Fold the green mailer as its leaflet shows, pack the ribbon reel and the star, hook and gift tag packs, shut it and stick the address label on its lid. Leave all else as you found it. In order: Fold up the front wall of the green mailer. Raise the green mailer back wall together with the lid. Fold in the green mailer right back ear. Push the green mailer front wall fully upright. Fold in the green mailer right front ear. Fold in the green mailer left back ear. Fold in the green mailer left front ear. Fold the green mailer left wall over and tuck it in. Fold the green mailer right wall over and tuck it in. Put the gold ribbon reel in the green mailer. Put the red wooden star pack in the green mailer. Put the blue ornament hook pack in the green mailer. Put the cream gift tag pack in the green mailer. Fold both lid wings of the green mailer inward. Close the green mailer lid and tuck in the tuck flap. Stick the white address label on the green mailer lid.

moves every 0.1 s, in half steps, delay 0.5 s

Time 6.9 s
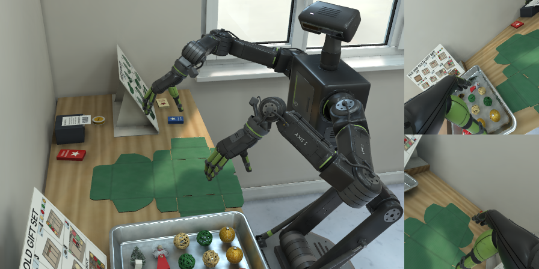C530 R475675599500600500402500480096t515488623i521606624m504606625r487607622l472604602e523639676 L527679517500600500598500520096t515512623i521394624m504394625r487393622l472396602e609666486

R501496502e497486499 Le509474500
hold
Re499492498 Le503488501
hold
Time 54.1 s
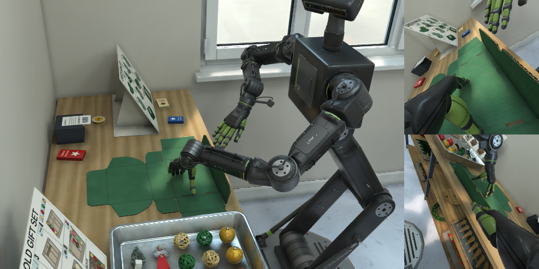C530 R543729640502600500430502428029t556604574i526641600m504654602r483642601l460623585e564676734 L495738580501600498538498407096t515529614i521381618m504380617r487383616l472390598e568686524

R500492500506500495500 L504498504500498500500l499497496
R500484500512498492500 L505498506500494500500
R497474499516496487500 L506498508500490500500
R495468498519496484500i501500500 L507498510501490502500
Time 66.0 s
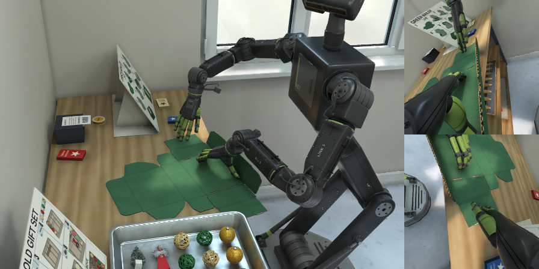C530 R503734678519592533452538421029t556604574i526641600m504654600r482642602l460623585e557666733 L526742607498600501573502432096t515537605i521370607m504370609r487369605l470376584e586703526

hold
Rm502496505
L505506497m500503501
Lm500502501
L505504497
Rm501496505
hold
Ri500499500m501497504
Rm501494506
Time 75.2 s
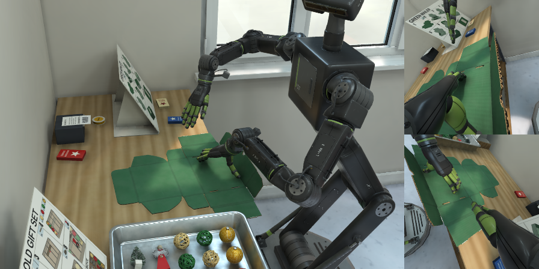C530 R512718670525596510437524426028t556604574i526641600m504651605r482645597l460623585e564660740 L527741607500600500573500432096t515536607i521370607m504370608r487369605l470376584e585702526

R450530480487492505500
R466518486491494504500
R487508493
hold
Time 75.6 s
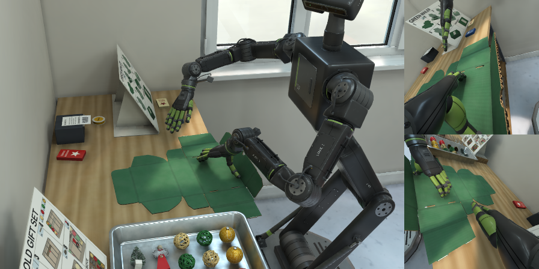C530 R493726666520598495447507416028t556604574i526641600m504651605r482645597l460623585e557667733 L527741607500600500573500432096t515536607i521370607m504370608r487369605l470376584e585702526

hold
R502498499
hold
hold
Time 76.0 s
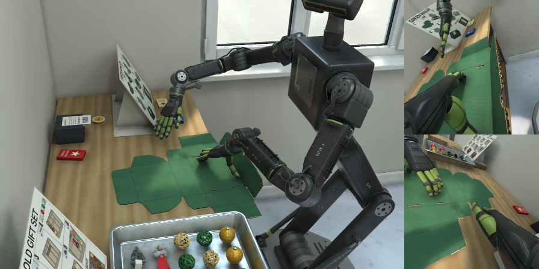C530 R483732662519597487452498412028t556604574i526641600m504651605r482645597l460623585e550675723 L527742607500600500573500432096t515536607i521370607m504370608r487369605l470376584e586702526

L502498499499500503500
L502498499498500505500
L504498498499500507500
L504498498498500510500
L504498498498500510500
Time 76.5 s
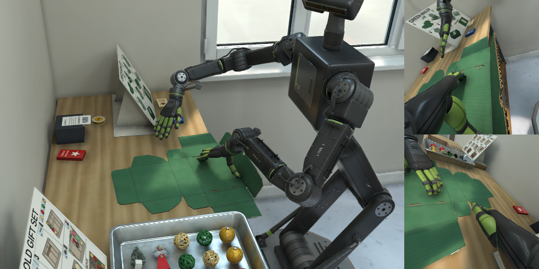C530 R483732662518597487452498413028t556604574i526641600m504651605r482645597l460623585e550675723 L527742607500600500573500432096t515536607i521370607m504370608r487369605l470376584e586702526

L502498499499500512500
L502498499497500513500
L504498498496500511500
L504500500498500510500
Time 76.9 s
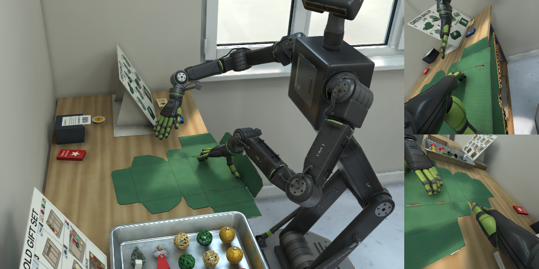C530 R483732662518598488452498413028t556604574i526641600m504651605r482645597l460623585e550675723 L527741607497600499573502432096t515536607i521370607m504370608r487369605l470376584e586703526

L504500500499500512500
L504500498499500512500
L504502498498500510500t501500500
L504502498498500510500
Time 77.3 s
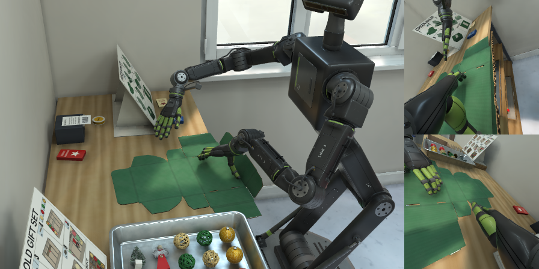C530 R483732662518598488452498413028t556604574i526641600m504651605r482645597l460623585e550675723 L527741607489599498573506432096t515536606i521370607m504370608r487369605l470376584e589704526

L504502498
hold
hold
hold
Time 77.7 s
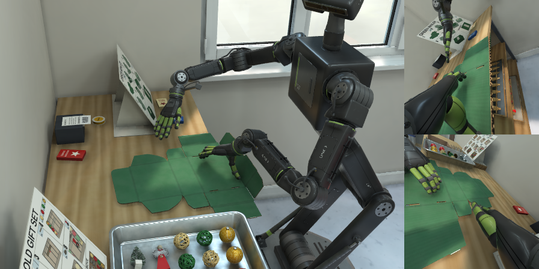C530 R483732662518598488452498413028t556604574i526642600m504651605r482645597l460623585e550675723 L527741607481598496572511431096t514536606i521370607m504370608r487369605l470376584e591705526

hold
Lt502500501
Ri500501499
hold
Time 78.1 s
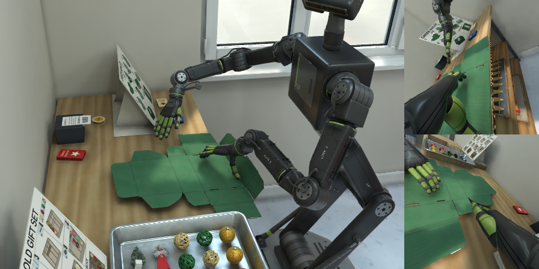C530 R483732662518598488452498413028t556604574i526642600m504651605r482645597l460623585e550675723 L527741607477597495571513431096t515537606i521370607m504370608r487369605l470376584e592706526

hold
Ri500501498 L501502497500500504500t501499500
L502502499499500507500
L504500498500500509500
Ri500500499 L504500498500500509500
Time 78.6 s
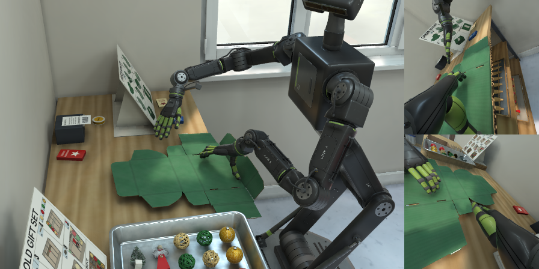C530 R483732662518598488452498413028t556604574i526642600m504651605r482645597l460623585e550675723 L527741607477597495571513431096t515537606i521370607m504370608r487369605l470376584e592706526

hold
Ri500501499
Ri501504495
hold
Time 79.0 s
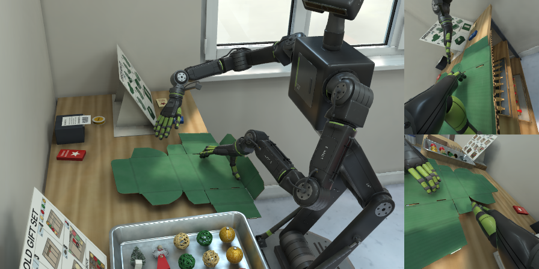C530 R483732662518598488452498413028t556604574i526641600m504651605r482645597l460623585e550675723 L527741607475597494571514431096t515537606i521370607m504370608r487369605l470376584e592706527

Lt501499502
hold
Lt501498502
R498502496
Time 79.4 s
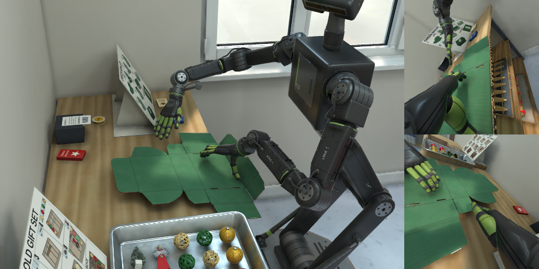C530 R483732662518598488452498413027t556604574i526639602m504651605r482645597l460623585e550675723 L527741607472596493571516431096t515537605i521370607m504370608r487369605l470376584e594706527

R494508496498500501500
R490516494
R489522492499498503500
R487524491499496503500
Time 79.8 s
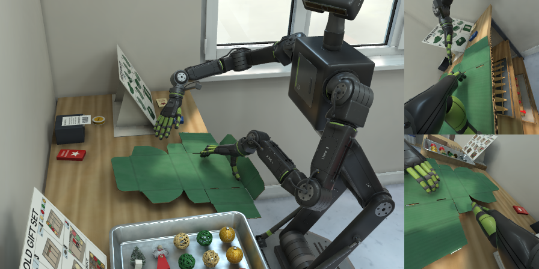C530 R483732662518598488452498413027t556604574i526640601m504651605r482645597l460623585e550675723 L527741607472596493571516431096t515537606i521370607m504370608r487369605l470376584e594706527

R486522489497498504500
R487522487497498504500
R488522486500496504500
R489518483
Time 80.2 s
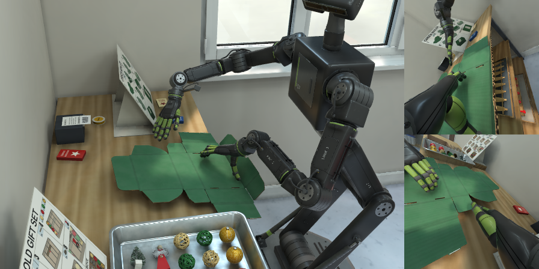C530 R481734662518597487452497413027t556604574i526640601m504651605r482645597l460623585e549677721 L527741607472596493571516431096t515537606i521370607m504370608r487369605l470376584e594706527

R490512480501498502500
R491508478501498502500
R492502475501498502500
R494500474
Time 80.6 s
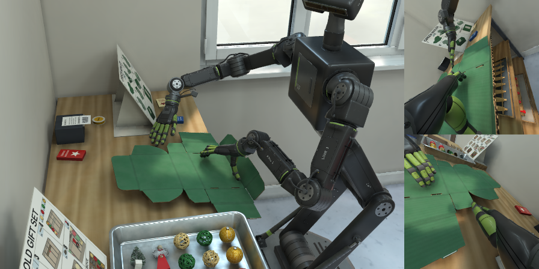C530 R478740660517598485453495412027t556604574i526640601m504651605r482645597l460623585e547680716 L527741607472596493571516431096t515537606i521370607m504370608r487369605l470376584e594706527

R495498471
R495498471
R495498471
R495498478
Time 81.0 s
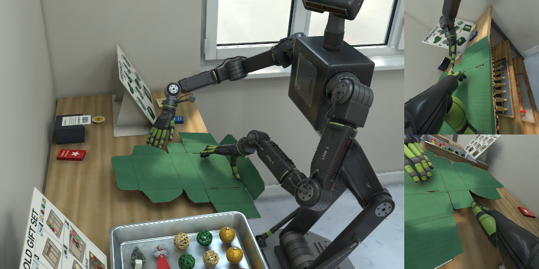C530 R475744656515598486456494411027t556604574i526640601m504651605r482645597l460623585e544682711 L527741607472596493571516431096t515537606i521370607m504370608r487369605l470376584e594706527

R498496483
hold
hold
R502498499
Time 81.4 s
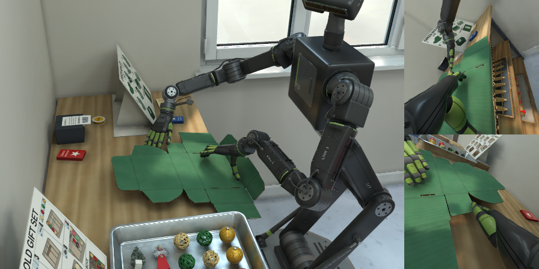C530 R473744650515598486456494410027t556604574i526640601m504651605r482645597l460623585e542682707 L527741607472596493571516431096t515537606i521370607m504370608r487369605l470376584e594707527

hold
hold
hold
R502498499498498501500
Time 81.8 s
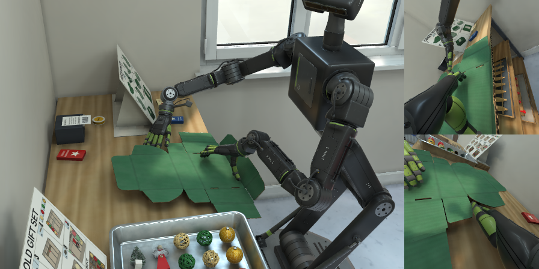C530 R472744646515598486456495410027t556604574i526640601m504651605r482645597l460623585e540683704 L527741607472596493571516431096t515537606i521370607m504370608r487369605l470376584e594707527

R499498498498496501500
R498498496496494502500
R495498494495492503500
R495500494495492503500
R495498494496492504500
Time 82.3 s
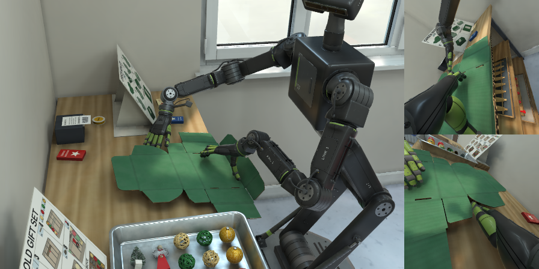C530 R472744646515598486456494410027t556604574i526640601m504651605r482645597l460623585e540683704 L527741607472596493571516431096t515537606i521370607m504370608r487369605l470376584e594707527

R496498496496490502500
R496500496496490502500
R496500496496494502500
R498498496496496502500
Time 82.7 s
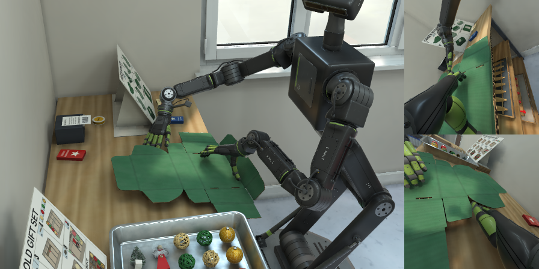C530 R472744646515598484460491409027t556604574i526640601m504651605r482645597l460623585e540683702 L527741607472596493571516431096t515537606i521370607m504370608r487369605l470376584e594707527

Lt500498502
hold
hold
R502498499 L501502497503500496500
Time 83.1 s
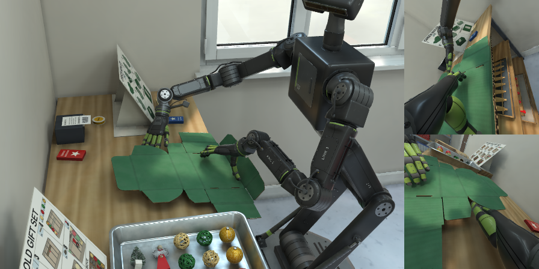C530 R470745645514597482467487407027t556604574i526641601m504651605r482645597l460623585e538683698 L527741607472596493571516431096t515537606i521370607m504370608r487369605l470376584e594707527

L499502498503500492500
L498502496505500488500
L498502496505500484500t501498501
Ri500503496 L498500496506500481500
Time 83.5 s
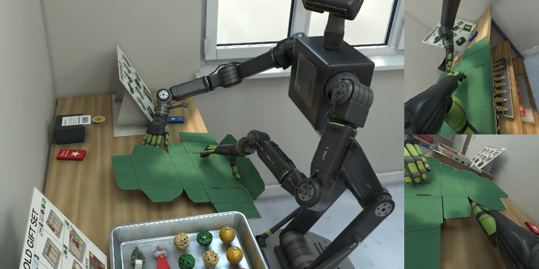C530 R469745645514597480468486406027t556604574i526641601m504651605r482645597l460623585e537683696 L527741607472596493571516431096t515536606i521370607m504370608r487369605l470376584e594707527

L499500498506500481500
Ri501503495 L501502497506500481500
Ri501504494 L501502497504500482500
Ri501504494 L501502497503500483500t499501499m500501501
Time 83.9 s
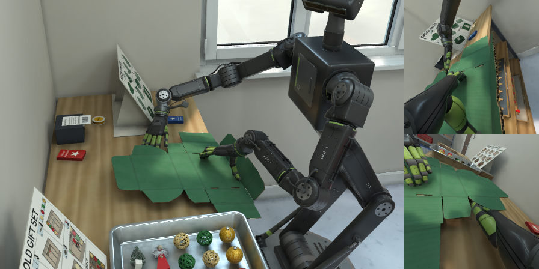C530 R469745645514597481468486406027t556604574i526641601m504651605r482645597l460623585e537683696 L527741607478597495572513431096t515536606i521370607m504370608r487369605l470376584e592706527

Ri501504493 L502500499503500487500t499502499
Ri501505493 L502502499501500493500m500502502
Ri501505492 Lm500503502
Ri501504492 Lm501503502
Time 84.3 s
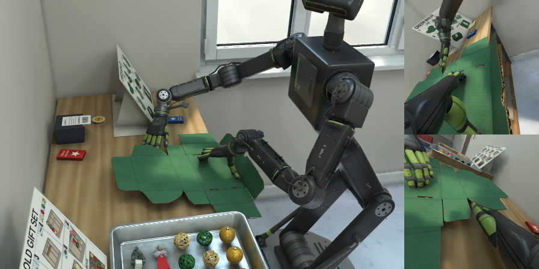C530 R469745645514597481468486406027t556604574i526640601m504651605r482645597l460623585e537683696 L527742607493600500573505432096t516535607i521370607m504368607r487369605l470376584e588704526

Ri501504492
Ri501504492 Lm501503503
Ri501505492
Ri501506490 L504512500m501504503
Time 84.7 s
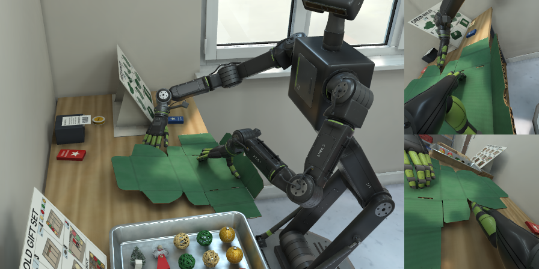C530 R469745645514597481468486406028t556604574i526641600m504651605r482645597l460623585e537683696 L527741607499600502573502432096t515536606i521370607m504368607r487369605l470376584e587702526

Ri500502497 L504516500m502504503
Ri500501499 L506518499
Ri500500501 L506518499m502505504
Ri501501501 L506520499
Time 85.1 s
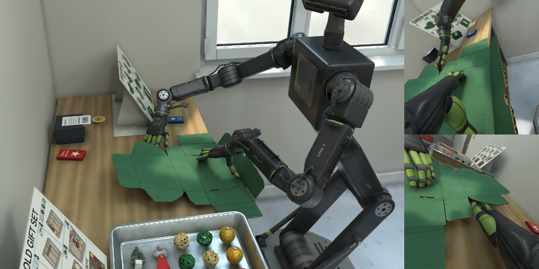C530 R469745645514597481468486406029t556604574i527644594m504651605r482645597l460623585e537683696 L527741607499600502573502432096t515536606i521370607m503368607r487369605l470376584e587702526

L506522499m502505504
Ri501501500 L506522499t501499501
Ri502500500 L508524498m503505504
Ri502502498
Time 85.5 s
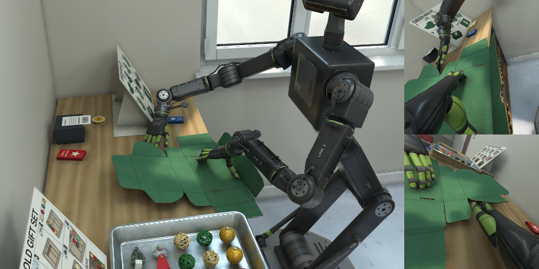C530 R469745644514597481468486406030t556604574i526645593m504651605r482645597l460623585e537683696 L526742607498600503573503432096t515537606i521370607m503368607r487369605l470376584e587703526

Ri502502498
Ri503501499 Lm503506504
Lt500498502
Ri503500500
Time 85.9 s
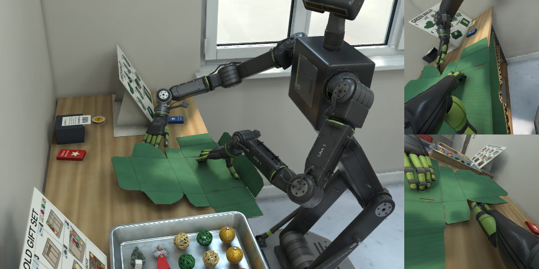C530 R469745644514597481468486406029t556604574i526644595m504651605r482645597l460623585e537683696 L526743607498600502573503432096t515537605i521370607m503369607r487369605l470376584e587703526

R502500495497496504500 L509524500t500498503
R503502487494494505500i502500500
R503506479492490506500 Lt500497503m502506505
R501508475490488507500
R502506472489490505500i503501499
R503504471491492504500 L508526498t501497504
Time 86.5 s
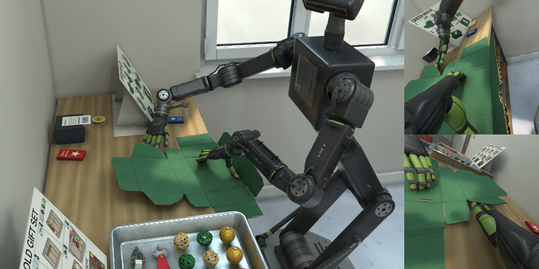C530 R469745644514597481468486406029t556604574i526644596m504651605r482645597l460623585e537683696 L526743607499600502574502432096t515537605i521370607m504369607r487369605l470376584e587703526

R507498470491494504500i503502497
R508492471493494504500i503502497 Lt500496504
R507484479494492501500i503503496 Lt500496504
R505476484494492501500i504504495 Lm503507505
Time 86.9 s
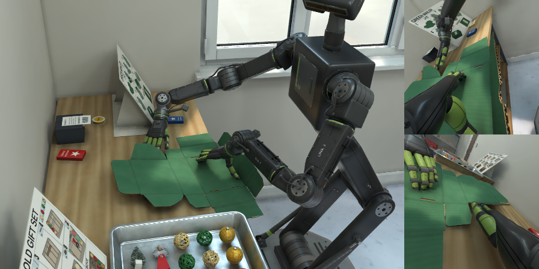C530 R469747640511596475475479406029t556604574i526643598m504651605r482645597l460623585e536684692 L526743607498600502574503432096t515537605i521370607m504369608r487369605l470376584e587703527

R504472487496492502500
R506468490499492503500i504505494 L511526499
R506468495499492503500e494488514
R505470497498492501500t501500500i503505494
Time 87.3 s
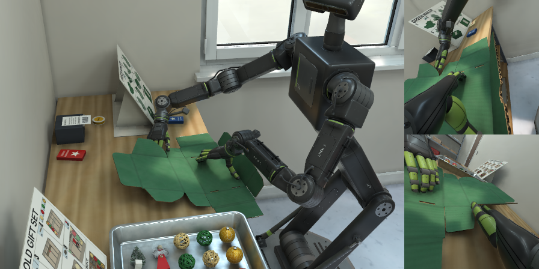C530 R470747635511595470478473406028t556604574i526641600m504652605r482645597l460623585e536685688 L526743607498600502573503432096t515537605i521370607m504369608r487369605l470376584e587703526

R504468500498490501500t501500500
R505468502500490500500t499501500
R506468504500492500500t497501500 Lt499496504
R509470504500492500500i502502497 Lm504508506
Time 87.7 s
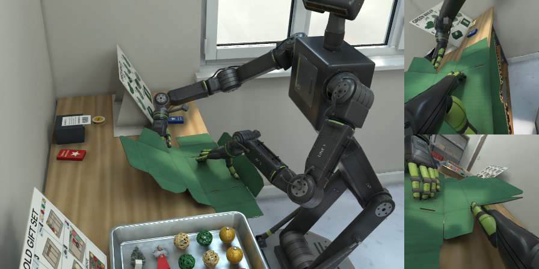C530 R471742634512594469482471406028t556603574i527642598m504652605r482645597l460623585e535685689 L526743607498600502574503432096t515537605i521370607m503369608r487369605l470376584e587703526

R509470504498490501500t498501500 Lt499495504
R507470505498490501500
R507470505498492501500t496502499i502501498
R510472506500492500500t495502499i502501499
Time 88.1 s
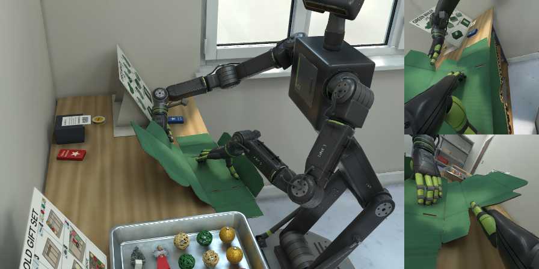C530 R472736634514594469489470405031t558603574i528645595m504652605r482645597l460623585e534682691 L526743607498600502574503432096t515537605i521370607m504369608r487369605l470376584e587703526

R514474506500492500500i502500499 Lm504509506
R514476506500492500500t495502500i502500499
R515478508499492498500i502501498
R515478508497492499500t496502500i502501499
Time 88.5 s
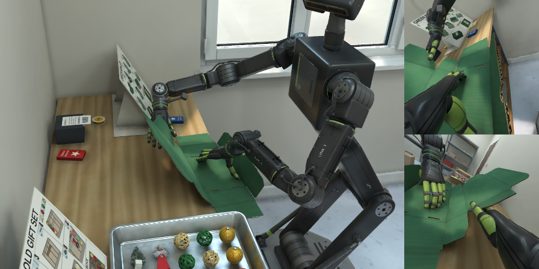C530 R474731635515594470495470405031t559603575i527645595m504652605r482645597l460623585e534680693 L526743607497600503574504433096t515537605i521370607m504369608r487369605l470376584e587703526

R517478507498494501500t497501500
R518480509500494500500
R520480508500494500500t498501500 Lm504509506
R521482510500494500500t498501500
